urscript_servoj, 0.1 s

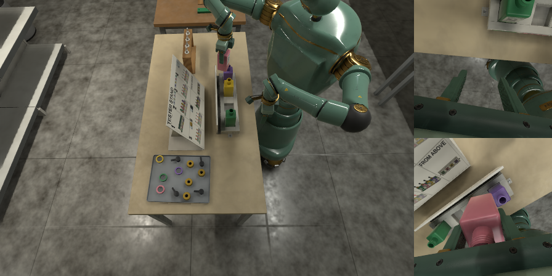R joints 109 58 -82 128 -118 125 -95, 372 -234 253, 0 0 -100, -84 -54 0, 51. L joints 117 35 -104 118 130 -95 65, 413 122 191, 1 -1 -100, -69 -73 0, 58. Torso joints 306. Base. Camera 929 443 1071, -24 -38 -89, -81 58 -3
servoj([1.9061, 1.0170, -1.4249, 2.2398, -2.0645, 2.1800, -1.6541]) # right
rq_move(136) # right
servoj([2.0365, 0.6184, -1.8199, 2.0585, 2.2684, -1.6629, 1.1364]) # left
rq_move(120) # left
set_torso([0.306])
set_base([0.000, 0.000, 0.0000])

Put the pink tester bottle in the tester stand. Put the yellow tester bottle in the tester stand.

servoj([1.8930, 0.8487, -1.4292, 2.1591, -2.0641, 2.1419, -1.6689]) # right
rq_move(151) # right
servoj([2.0401, 0.7573, -1.8336, 2.0885, 2.2728, -1.7134, 1.0283]) # left
set_base([0.000, 0.000, 0.0002])
